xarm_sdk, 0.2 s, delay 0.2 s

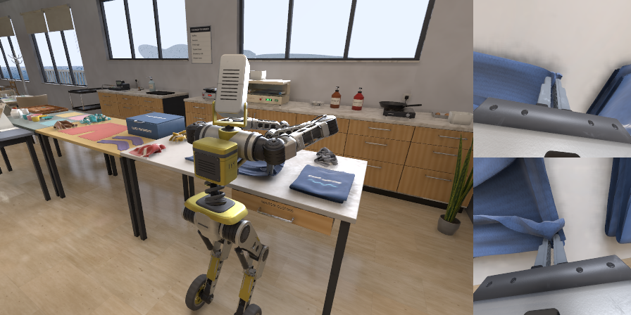R 302 -88 877, 1 -3 -100, 8 -100 3, 7. L 517 -64 877, 1 -3 -100, 7 -100 3, 7. Base. Camera -812 -612 1448, 77 52 -37, 56 -83 1
right.set_servo_cartesian([301.7, -88.2, 877.2, 178.5, -0.3, 4.5])
right.set_gripper_position(57)
left.set_servo_cartesian([517.0, -64.3, 877.5, 178.5, -0.3, 4.2])
left.set_gripper_position(54)
base.move(0.0, 0.0, 0.0)

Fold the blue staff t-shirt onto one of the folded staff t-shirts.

right.set_servo_cartesian([301.9, -90.8, 906.5, 177.1, -0.1, 4.5])
right.set_gripper_position(60)
left.set_servo_cartesian([517.5, -67.2, 906.7, 177.5, -0.1, 4.2])
left.set_gripper_position(62)
